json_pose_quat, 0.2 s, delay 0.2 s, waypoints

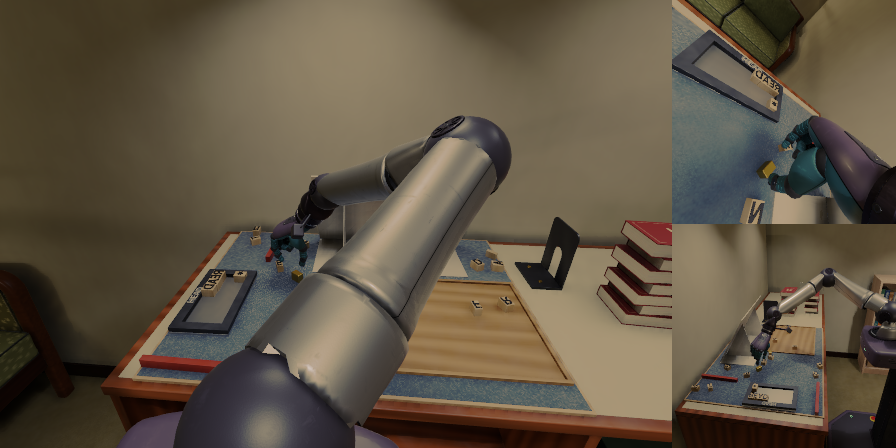R 645 122 84, 17 -5 -98, 28 96 0, 27, tips 15 17 125, 15 76 126, 6 43 74, -10 41 65, -21 39 60. Base. Camera -75 -59 544, 89 8 -44, 9 -100 -1
{"arm": {"position": [0.645, 0.122, 0.084], "rotation": [0.088, 0.141, 0.986, -0.013], "gripper": 0.027, "thumb": [0.015, 0.017, 0.125], "index": [0.015, 0.076, 0.126], "middle": [0.006, 0.043, 0.074], "ring": [-0.010, 0.041, 0.065], "little": [-0.021, 0.039, 0.060]}, "base": [0.000, 0.000, 0.000]}

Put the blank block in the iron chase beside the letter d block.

{"arm": {"position": [0.647, 0.062, 0.084], "rotation": [0.109, 0.196, 0.974, -0.021], "gripper": 0.028, "thumb": [0.015, 0.018, 0.125], "middle": [0.006, 0.043, 0.075], "little": [-0.021, 0.040, 0.059]}}
